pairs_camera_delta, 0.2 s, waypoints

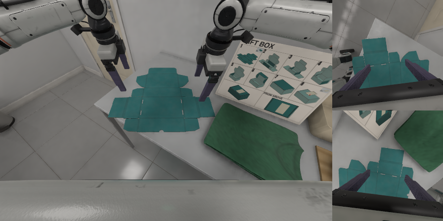R 146 -109 482, 0 47 89, 0 89 -47, 128. L -191 -155 510, 1 47 88, -6 -88 47, 128. Base. Head 0 54. Camera 489, 0 -58 -81

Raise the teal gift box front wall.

R: position x=+0 y=+0 z=-1 rotation rx=+0.3 ry=+0.0 rz=+0.6 | L: position x=-8 y=-1 z=+4 rotation rx=+0.6 ry=+1.0 rz=+2.6 | base forward=+0 left=+0 turn_left=+0.0 | head pan=-0.1 tilt=+0.0
